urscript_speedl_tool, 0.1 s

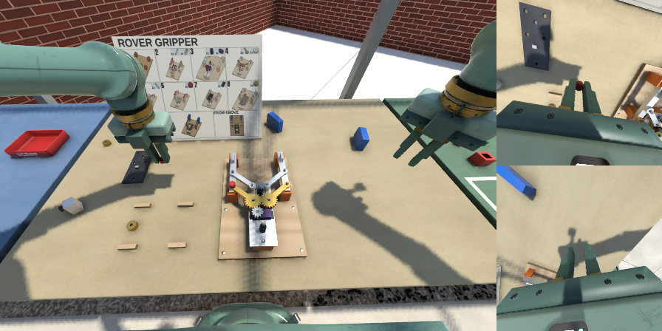R 333 279 247, 0 100 0, 67 0 -75, 19. L -221 342 298, -1 100 0, 100 1 3, 14. Base. Camera 430, 0 78 62, 100 0 0

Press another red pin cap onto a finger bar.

speedl(in_tool([0.000, 0.000, 0.000, 0.00, 0.00, 0.00]), a=5) # right
rq_move(211) # right
speedl(in_tool([-0.044, 0.229, -0.043, 0.00, 0.00, 0.00]), a=5) # left
rq_move(240) # left
set_base([0.000, 0.000, 0.00])
